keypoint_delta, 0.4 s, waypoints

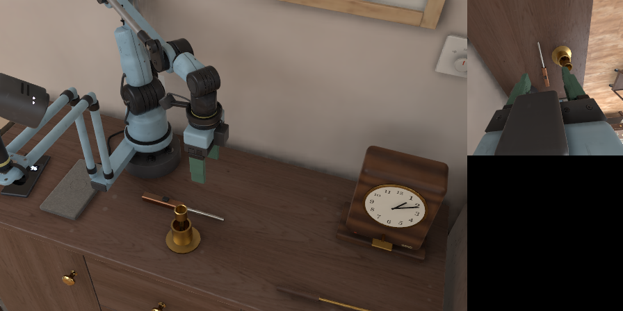R -43 746 741, 0 100 0, -34 0 -94, 66. Camera 946, 2 70 72, 100 -2 0

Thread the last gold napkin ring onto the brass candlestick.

done
